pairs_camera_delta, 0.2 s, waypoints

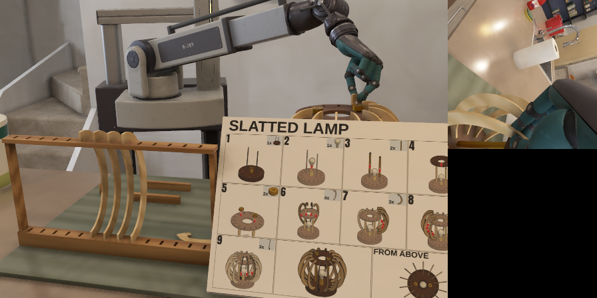R 302 -119 1131, -24 97 -7, 79 15 -60, 0, tips 15 42 121, 23 56 121, 6 56 122, -8 29 63, -17 31 56. Base. Camera 1412, -3 -95 -30

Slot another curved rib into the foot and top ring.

position x=+1 y=+3 z=+1 thumb thumb_x=+1 thumb_y=+11 thumb_z=-4 index index_x=-1 index_y=-5 index_z=-2 middle middle_x=+0 middle_y=-5 middle_z=-2 ring ring_x=+0 ring_y=+0 ring_z=-1 little little_x=+0 little_y=+0 little_z=+0 | base forward=+0 left=+0 turn_left=+0.0
